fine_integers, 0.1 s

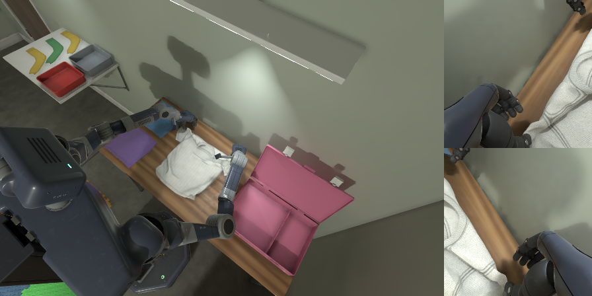R 665 -170 60, 7 4 -100, 88 47 8, 36, tips 15 21 124, 21 73 126, 4 72 125, -12 73 122, -28 74 109. L 666 160 60, 7 -4 -100, -88 47 -8, 37, tips 15 -21 125, 21 -73 125, 4 -73 125, -13 -73 121, -28 -75 109. Base. Camera 126 -399 1161, 43 25 -87, 59 -81 6
66498,-16979,6026,15939,26549,1107,3599,1524,2147,12422,2112,7270,12559,399,7223,12526,-1226,7268,12161,-2779,7443,10892,66567,16024,5979,-15917,26542,-1104,3664,1508,-2101,12452,2119,-7258,12522,430,-7272,12537,-1263,-7259,12129,-2789,-7454,10946,0,0,0

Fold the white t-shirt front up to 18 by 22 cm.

64740,-16511,8670,15893,26462,1307,3591,1527,2087,12417,2092,7342,12512,404,7292,12504,-1289,7238,12147,-2774,7437,10903,64800,15639,8669,-15873,26474,-1356,3639,1505,-2103,12452,2122,-7251,12525,435,-7340,12515,-1260,-7265,12126,-2781,-7461,10943,-4,-11,0
